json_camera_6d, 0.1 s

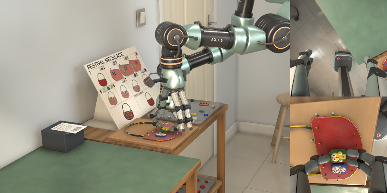R 83 128 1880, -1 95 32, 89 16 -43, 37, tips 0 -29 130, 12 26 131, -12 26 131. L 79 60 1362, 5 96 29, -41 -25 88, 126, tips 0 75 145, 12 -74 147, -12 -74 147. Base. Camera 699, -4 -96 -29
{"right": {"position": [0.083, 0.128, 1.880], "rotation": [0.459, -0.281, 0.843, 0.888, 0.161, -0.430], "gripper": 0.037, "thumb": [0.000, -0.029, 0.130], "index": [0.012, 0.026, 0.131], "middle": [-0.012, 0.026, 0.131]}, "left": {"position": [0.079, 0.060, 1.362], "rotation": [-0.911, 0.158, -0.380, -0.410, -0.247, 0.878], "gripper": 0.126, "thumb": [0.000, 0.075, 0.145], "index": [0.012, -0.074, 0.147], "middle": [-0.012, -0.074, 0.147]}, "base": [0.000, 0.000, 0.000]}

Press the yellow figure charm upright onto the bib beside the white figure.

{"right": {"position": [0.082, 0.132, 1.881], "rotation": [0.458, -0.280, 0.843, 0.889, 0.161, -0.430], "gripper": 0.023, "thumb": [0.000, -0.026, 0.129], "index": [0.012, 0.025, 0.131], "middle": [-0.012, 0.025, 0.130]}, "left": {"position": [0.079, 0.060, 1.362], "rotation": [-0.911, 0.158, -0.380, -0.410, -0.247, 0.878], "gripper": 0.126, "thumb": [0.000, 0.075, 0.145], "index": [0.012, -0.074, 0.147], "middle": [-0.012, -0.074, 0.147]}, "base": [0.000, 0.000, 0.000]}
